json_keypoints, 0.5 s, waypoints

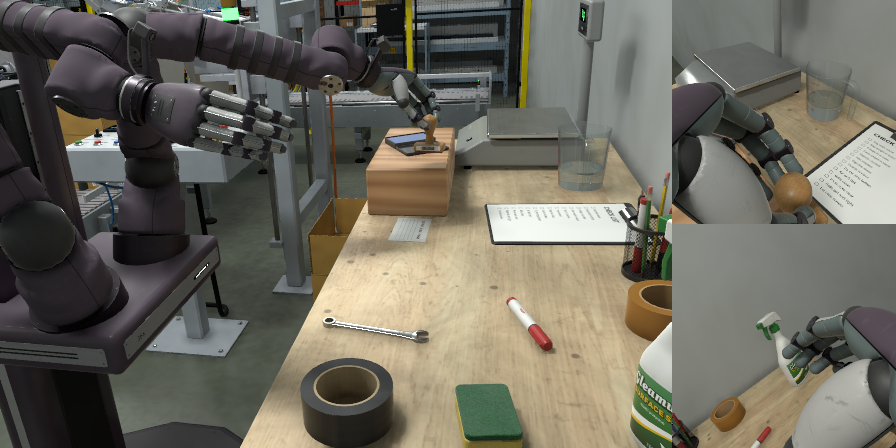R 495 -230 342, 74 52 -42, 62 -77 14, 114, tips 15 -24 137, 21 109 141, 4 109 141, -13 110 136, -28 111 118. L 667 265 232, 60 -11 -79, -34 -93 -12, 23, tips 15 -20 139, 21 -58 141, 4 -58 141, -12 -52 136, -27 -54 121. Camera 777 -994 519, -23 90 -37, 97 22 -7
{"right": {"points": [406.5, -293.3, 392.4, 453.4, -178.7, 332.7, 537.1, -282.0, 351.0], "thumb": [15.0, -24.4, 137.4], "index": [21.1, 109.2, 140.6], "middle": [3.9, 109.5, 140.5], "ring": [-12.6, 110.0, 135.9], "little": [-28.1, 111.1, 118.2]}, "left": {"points": [595.1, 278.0, 326.8, 659.6, 244.5, 228.8, 674.2, 284.8, 234.2], "thumb": [15.1, -19.8, 139.3], "index": [20.9, -57.9, 141.0], "middle": [3.9, -58.1, 140.8], "ring": [-12.2, -51.6, 135.9], "little": [-27.3, -54.2, 121.0]}}

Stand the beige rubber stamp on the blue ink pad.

{"right": {"points": [406.3, -293.3, 392.4, 453.3, -178.7, 332.7, 536.9, -282.0, 351.1]}, "left": {"points": [534.2, 438.9, 326.3, 604.7, 451.3, 228.9, 598.9, 479.4, 232.6], "thumb": [15.8, -35.7, 135.6], "index": [20.8, -48.1, 137.8], "middle": [3.8, -52.2, 138.2]}}
